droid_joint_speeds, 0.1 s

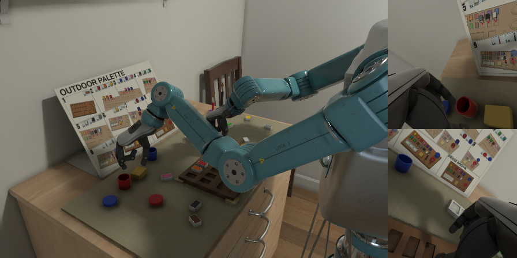R joints 59 13 -71 99 17 -101 86, 502 -37 69, -1 3 -100, 95 -31 -2, 25, tips 15 19 124, 15 75 125, 6 43 74. L joints 48 0 -14 75 -24 -97 58, 616 246 86, 0 0 -100, -60 -80 0, 24, tips 15 -20 124, 15 -74 126, 6 -43 75. Torso joints 304. Base. Camera 88 742 554, 49 -75 -45, -84 -55 0

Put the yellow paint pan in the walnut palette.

[-0.10, 0.37, 0.26, 0.17, 0.05, -0.27, 0.26, 0.74, 0.000, 0.000, 0.000, 0.000, 0.000, 0.000, 0.000, 0.000, 0.000, 0.01, 0.00, 0.00, 0.00, 0.00, -0.01, -0.01, 0.75, 0.000, 0.000, 0.000, 0.000, 0.000, 0.000, 0.000, 0.000, 0.000, -0.004, 0.000, 0.000, 0.00]
